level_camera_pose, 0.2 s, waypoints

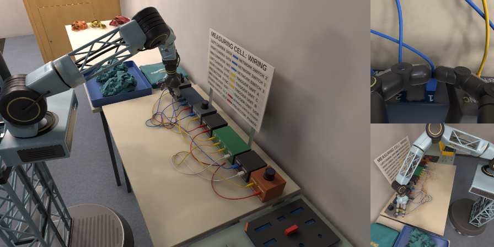R -59 867 1366, 7 99 9, -48 -5 88, 2, tips 0 -13 157, 30 116 164, 0 12 161, -30 119 162. Base. Camera 909, 1 62 79, 100 -1 0
R485717592507599509452495588002t500500500i500500500m500500500r500500500 B500500500

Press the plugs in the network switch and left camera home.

R484715591507599509452495587008t500496500i500499500m500504500r500498501
